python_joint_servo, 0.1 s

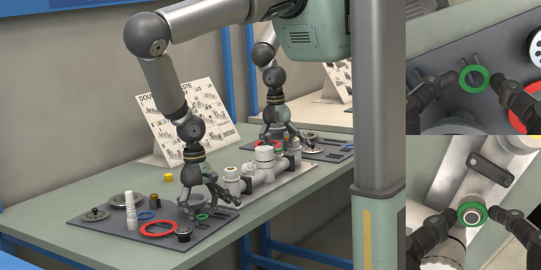R joints 78 19 -119 124 -68 -28 -23, 288 -80 105, 0 0 -100, -82 -57 0, 31, tips 0 -26 145, 23 97 134, 0 23 147, -23 101 131. L joints 66 77 -123 122 -45 -30 13, 230 377 50, -6 2 -100, 36 93 0, 31, tips 0 26 145, 23 -101 131, 0 -23 147, -23 -97 134. Torso joints 939. Base. Camera -762 1426 641, 65 -71 -25, -75 -66 -9
right.servo_j([1.353, 0.334, -2.079, 2.156, -1.181, -0.485, -0.395])
right.gripper.move(0.031)
right.move_thumb(0.000, -0.026, 0.145)
right.move_index(0.023, 0.097, 0.134)
right.move_middle(0.000, 0.023, 0.147)
right.move_ring(-0.023, 0.101, 0.131)
left.servo_j([1.159, 1.351, -2.141, 2.136, -0.784, -0.528, 0.232])
left.gripper.move(0.031)
left.move_thumb(0.000, 0.026, 0.145)
left.move_index(0.023, -0.101, 0.131)
left.move_middle(0.000, -0.023, 0.147)
left.move_ring(-0.023, -0.097, 0.134)
torso.move(0.939)
base.move(0.000, 0.000, 0.000)

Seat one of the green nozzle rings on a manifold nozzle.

right.servo_j([1.353, 0.333, -2.079, 2.154, -1.181, -0.485, -0.396])
right.gripper.move(0.028)
right.move_thumb(0.000, -0.025, 0.145)
right.move_index(0.023, 0.101, 0.131)
right.move_middle(0.000, 0.021, 0.146)
left.gripper.move(0.029)
left.move_thumb(0.000, 0.025, 0.145)
left.move_middle(0.000, -0.022, 0.147)
left.move_ring(-0.023, -0.101, 0.130)
